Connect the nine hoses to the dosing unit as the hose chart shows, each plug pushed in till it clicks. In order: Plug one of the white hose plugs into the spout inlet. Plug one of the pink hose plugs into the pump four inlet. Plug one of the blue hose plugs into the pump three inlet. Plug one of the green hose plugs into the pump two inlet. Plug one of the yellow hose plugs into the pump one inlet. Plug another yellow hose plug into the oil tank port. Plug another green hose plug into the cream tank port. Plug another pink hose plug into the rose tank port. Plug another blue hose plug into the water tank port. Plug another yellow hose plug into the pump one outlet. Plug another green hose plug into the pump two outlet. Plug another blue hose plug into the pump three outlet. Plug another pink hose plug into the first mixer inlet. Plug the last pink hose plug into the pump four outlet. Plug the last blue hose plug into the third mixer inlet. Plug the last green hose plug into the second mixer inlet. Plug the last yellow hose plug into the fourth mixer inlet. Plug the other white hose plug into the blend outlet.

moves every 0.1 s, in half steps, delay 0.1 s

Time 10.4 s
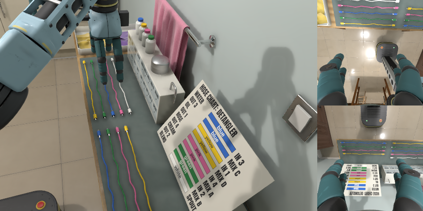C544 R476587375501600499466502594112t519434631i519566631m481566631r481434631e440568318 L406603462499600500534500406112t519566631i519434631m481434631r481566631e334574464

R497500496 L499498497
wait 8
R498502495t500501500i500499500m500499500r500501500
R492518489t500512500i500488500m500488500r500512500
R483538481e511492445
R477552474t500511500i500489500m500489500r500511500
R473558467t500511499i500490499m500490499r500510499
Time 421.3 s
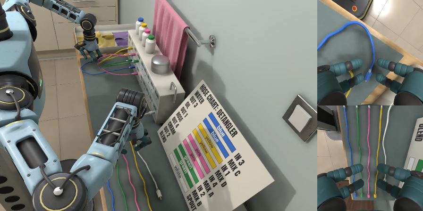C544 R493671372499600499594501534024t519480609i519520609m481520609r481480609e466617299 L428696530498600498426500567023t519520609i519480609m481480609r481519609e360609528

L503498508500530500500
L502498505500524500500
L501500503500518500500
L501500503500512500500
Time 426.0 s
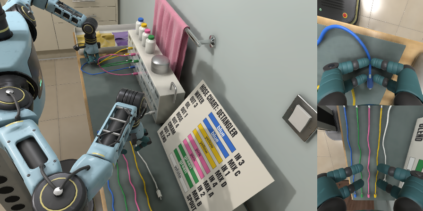C544 R493671372499600499594501534024t519480609i519520609m481520609r481480609e466617299 L428702532497600498448500585000t519508610i519492610m481487609r481513609e362612529

hold
hold
L498502499
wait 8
L496490498t500496497i500507496m500505498r500495498
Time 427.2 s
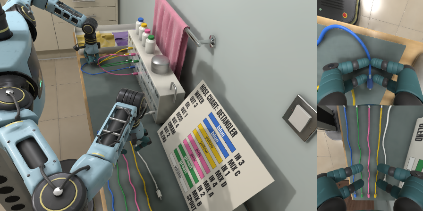C544 R493671372499600499594501534024t519480609i519520609m481520609r481480609e466617299 L428702532497600498448500585000t519507610i519491610m481487608r481513608e362612529

L495478496t500495497i500508495m500507497r500494497
L497460496t500495496m500507496r500493496
L500446500501502498500
L509428504501506498500
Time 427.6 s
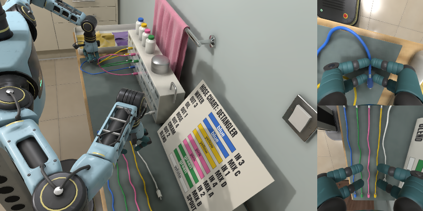C544 R493671372499600499594501534024t519480609i519520609m481520609r481480609e466617299 L427698532497600498448500585000t519507610i519492610m481488609r481512609e361610528

L519412511501510498500
L539402512501516498500
L558402512501520498500
L580418509501524498500
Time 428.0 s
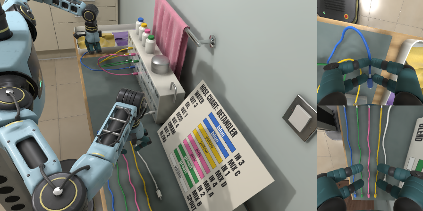C544 R493671372499600499594501534024t519480609i519520609m481520609r481480609e466617299 L432683533498600499454500589000t519507609i519492609m481488609r481512609e359607527

L596440508501524498500
L603464507501522498500
L599482507501518498500
L587494508503512499500
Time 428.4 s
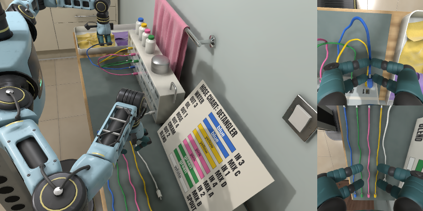C544 R493671372499600499594501534024t519480609i519520609m481520609r481480609e466617299 L448674535499600499466501594000t519507609i519492609m481488609r481512609e370618530

L572498512
L557498512
L544498510
L528500507
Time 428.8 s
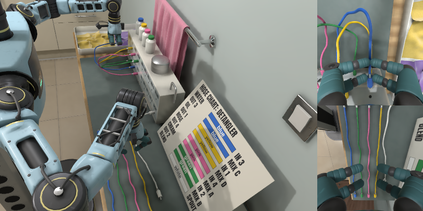C544 R493671372499600499594501534024t519480609i519520609m481520609r481480609e466617299 L460673537499600499470500595000t519507609i519492609m481488609r481512609e384627530

hold
hold
hold
hold
hold
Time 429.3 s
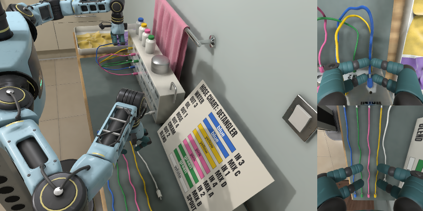C544 R493671372499600499594501534024t519480609i519520609m481520609r481480609e466617299 L463673538499600500470500595000t519507609i519492609m481488609r481512609e388629529

hold
L504498502
L507498503
L510498503
L508498502
hold
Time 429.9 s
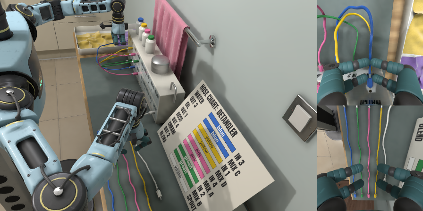C544 R493671372499600499594501534024t519480609i519520609m481520609r481480609e466617299 L464673539499600500470500595000t519507609i519492609m481488609r481512609e389629529

hold
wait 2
L502500501
L505500503
L507500503
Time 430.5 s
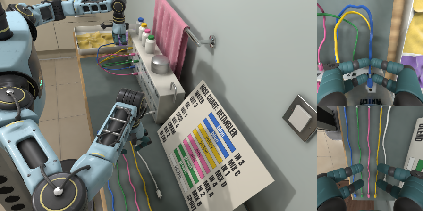C544 R493671372499600499594501534024t519480609i519520609m481520609r481480609e466617299 L465673539499600500470500595000t519507609i519492609m481488609r481512609e390629529

L507500503
L506500501
L504498500
L503498499
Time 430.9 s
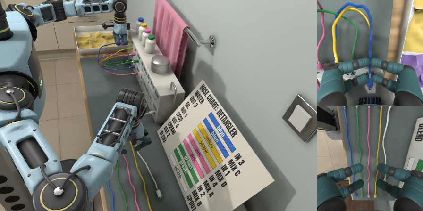C544 R493671372499600499594501534024t519480609i519520609m481520609r481480609e466617299 L466673540499600500470500595000t519507609i519492609m481488609r481512609e392630529

L502498501
hold
L502498501
L504498500
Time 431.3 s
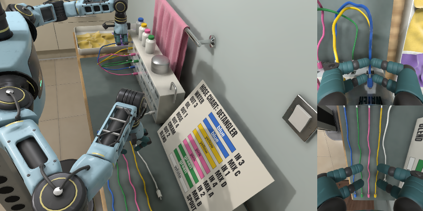C544 R493671372499600499594501534024t519480609i519520609m481520609r481480609e466617299 L467673540500600500470500595000t519507609i519492609m481488609r481512609e392630528

L498498499
hold
hold
hold
